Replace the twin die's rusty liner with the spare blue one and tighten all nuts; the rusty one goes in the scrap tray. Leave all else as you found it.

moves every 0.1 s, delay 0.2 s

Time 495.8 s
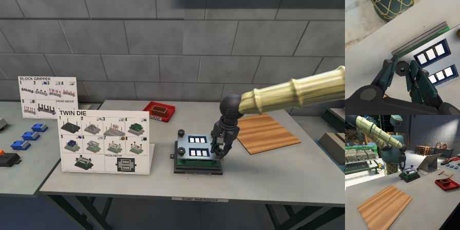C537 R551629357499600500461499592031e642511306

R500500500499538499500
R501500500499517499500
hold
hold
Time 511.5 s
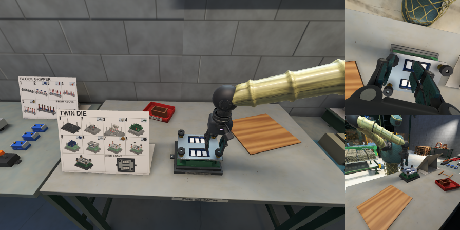C537 R540620358500600500401500487048e641515311

R471501501500446500500e484508523
R472501501500446501500e484508521
R472501501500446501500e485509520
R471500501500446500500e483509521
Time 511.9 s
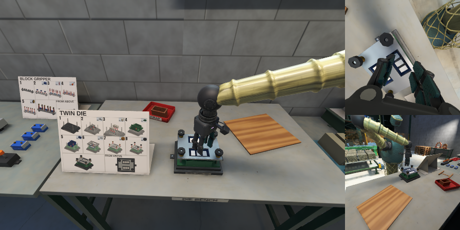C537 R528620359500600500441500419048e633518321

R471500501500447500500e482510521
R472501500500448500500e482510520
R476501500500454501500e485509517
R481500500500464501500e488507513
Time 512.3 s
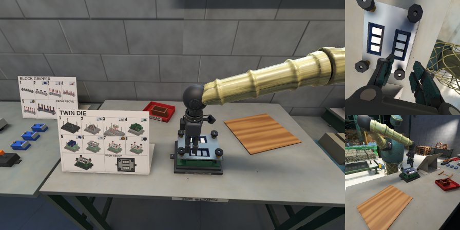C537 R516620359501600500516500401048e626522330

R488500500500476500500e492505508
R492500500500485500500
R495500500500492501503
R498500500500496501500
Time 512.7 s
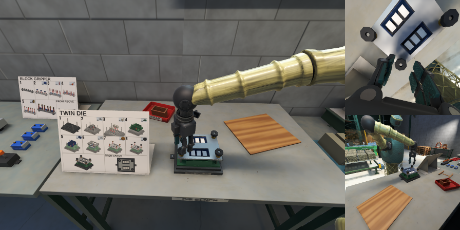C537 R511620360500600500546500411048e621524334

R499500500500498500500
hold
hold
hold
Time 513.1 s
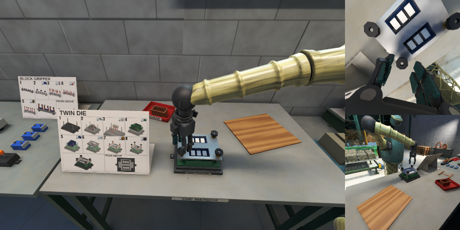C537 R510620360500600500550500413051e621524335

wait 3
R500504500500500500497
R500508500
R500514500
R499518500
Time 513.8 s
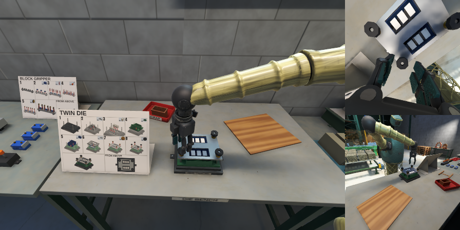C537 R510622360500600500549500413048e621525335

R499516499e498509506
R500510499500500500472
R500505500
hold
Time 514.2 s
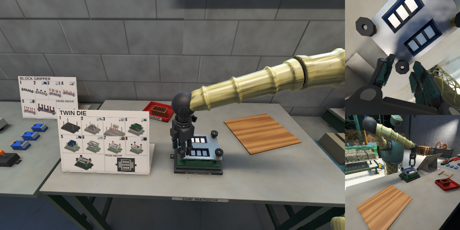C537 R510628360500600500549500413045e620528337

R500501499
R500501499500504500500
R500501499500521500500e498495499
R500501499500538500500e496492499
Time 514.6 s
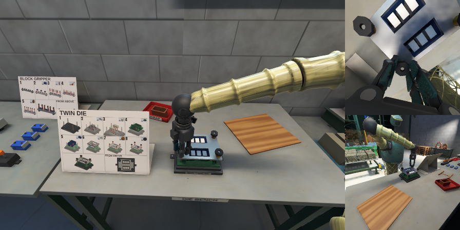C537 R510629360500600500547500412031e620528337

R500501499500547500500
R500501499500549500500e494487497
R500501499500550500500e494489497
R500501500500550500500e493489498
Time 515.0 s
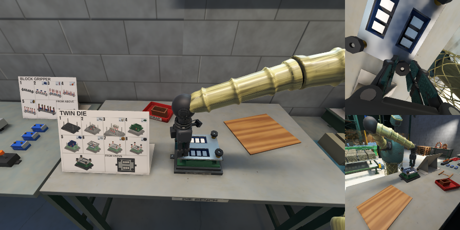C537 R510629360500600500495500400031e618523337

R500501500500550500500
R500501500500549500500e492486497
R500501500499540499500
R501501500499530500500
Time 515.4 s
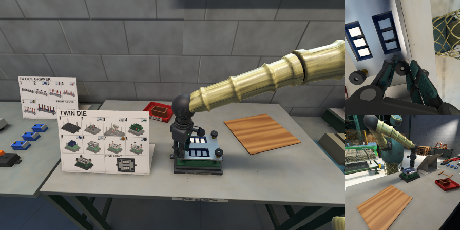C537 R510629360500600501425500434031e615518335

R500501499500518500500e498497499
hold
hold
hold
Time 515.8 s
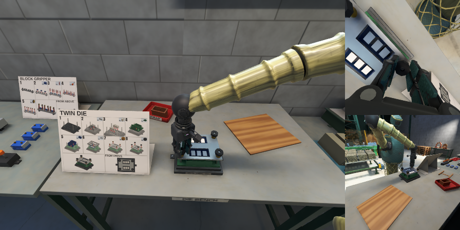C537 R510629360500600500411500455031e613516335

R501500499500503500517
hold
hold
R499500500
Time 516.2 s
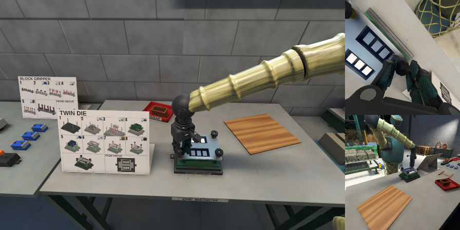C537 R510629360500600500410500456045e614516335

R499496500
R499489500
R500477499500500500503
R501465498e507486486
